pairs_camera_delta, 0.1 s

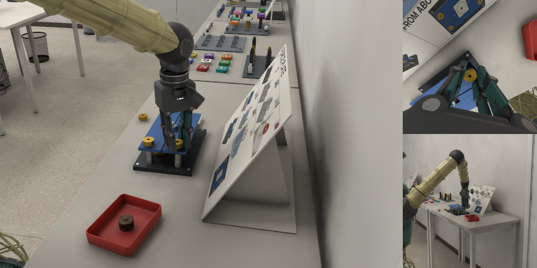R -57 12 876, 1 86 51, -90 23 -38, 23. Base. Camera 1358, 1 -87 -50

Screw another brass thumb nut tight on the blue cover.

position x=+0 y=+0 z=+0 rotation rx=-0.5 ry=+21.4 rz=+12.7 grip=-6 | base forward=+0 left=+0 turn_left=+0.0
